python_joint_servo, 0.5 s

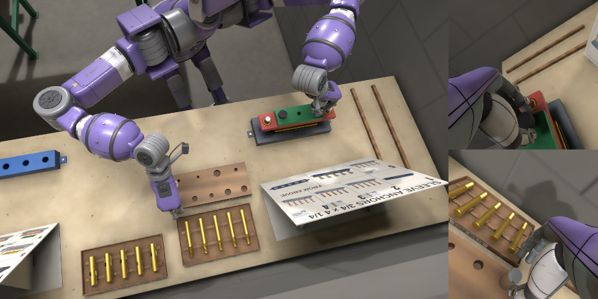R joints 145 82 -104 119 -115 75 -120, 504 -373 81, 0 0 -100, 94 -35 0, 41, tips 15 19 124, 24 75 125, 6 75 125, -10 40 66. L joints 158 28 -115 101 94 -106 138, 519 171 139, 0 0 -100, -24 -97 0, 21, tips 16 -28 124, 24 -64 125, 6 -64 125, -10 -40 59. Torso joints 324. Base. Camera 657 -340 920, -23 21 -95, 56 82 4
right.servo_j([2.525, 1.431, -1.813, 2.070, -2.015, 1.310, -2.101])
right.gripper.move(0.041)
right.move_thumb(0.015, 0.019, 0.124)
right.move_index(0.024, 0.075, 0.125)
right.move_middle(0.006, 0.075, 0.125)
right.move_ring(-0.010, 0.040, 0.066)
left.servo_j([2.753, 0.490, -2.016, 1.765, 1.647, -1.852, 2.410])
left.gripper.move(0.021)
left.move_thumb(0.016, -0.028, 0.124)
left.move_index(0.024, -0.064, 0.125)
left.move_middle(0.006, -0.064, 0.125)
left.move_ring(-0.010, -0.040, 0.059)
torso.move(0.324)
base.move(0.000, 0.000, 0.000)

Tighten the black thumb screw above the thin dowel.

right.servo_j([2.530, 1.431, -1.809, 2.072, -2.012, 1.316, -2.103])
right.gripper.move(0.042)
right.move_ring(-0.010, 0.040, 0.065)
left.servo_j([2.740, 0.732, -1.909, 2.037, 1.364, -1.636, 1.854])
left.gripper.move(0.006)
left.move_thumb(0.016, -0.042, 0.120)
left.move_index(0.023, -0.057, 0.123)
left.move_middle(0.006, -0.057, 0.122)
left.move_ring(-0.010, -0.042, 0.057)
torso.move(0.322)
